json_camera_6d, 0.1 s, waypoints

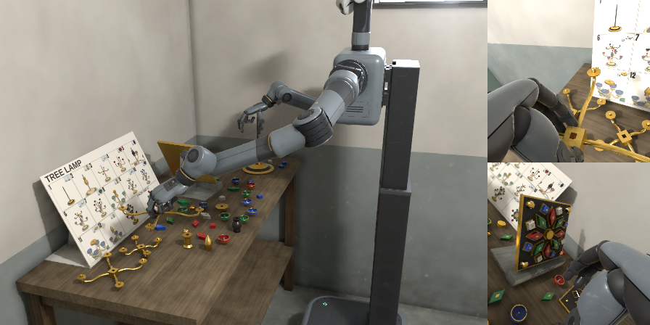R 31 -147 2058, -13 96 26, -99 -11 -8, 59, tips 17 9 123, 27 84 125, 6 84 124, -13 40 66. L -261 155 1443, -18 79 58, 83 -19 52, 23, tips 16 -26 123, 25 -65 124, 6 -67 124, -14 -43 56. Base. Camera 810, -2 -94 -34
{"right": {"position": [0.031, -0.147, 2.058], "rotation": [0.042, 0.272, -0.961, -0.990, -0.115, -0.076], "gripper": 0.059, "thumb": [0.017, 0.009, 0.123], "index": [0.027, 0.084, 0.125], "middle": [0.006, 0.084, 0.124], "ring": [-0.013, 0.040, 0.066]}, "left": {"position": [-0.261, 0.155, 1.443], "rotation": [-0.522, -0.578, 0.627, 0.834, -0.192, 0.518], "gripper": 0.023, "thumb": [0.016, -0.026, 0.123], "index": [0.025, -0.065, 0.124], "middle": [0.006, -0.067, 0.124], "ring": [-0.014, -0.043, 0.056]}, "base": [0.000, 0.000, 0.000]}

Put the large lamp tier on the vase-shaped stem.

{"right": {"position": [0.032, -0.144, 2.057], "rotation": [0.041, 0.272, -0.961, -0.991, -0.115, -0.075], "gripper": 0.060, "thumb": [0.017, 0.009, 0.123], "index": [0.027, 0.084, 0.125], "middle": [0.006, 0.085, 0.124], "ring": [-0.013, 0.041, 0.066]}, "left": {"position": [-0.287, 0.067, 1.486], "rotation": [-0.304, -0.623, 0.720, 0.948, -0.121, 0.296], "gripper": 0.009, "thumb": [0.020, -0.056, 0.112], "index": [0.024, -0.050, 0.119], "middle": [0.006, -0.052, 0.118], "ring": [-0.013, -0.043, 0.056]}, "base": [-0.001, 0.000, -0.001]}
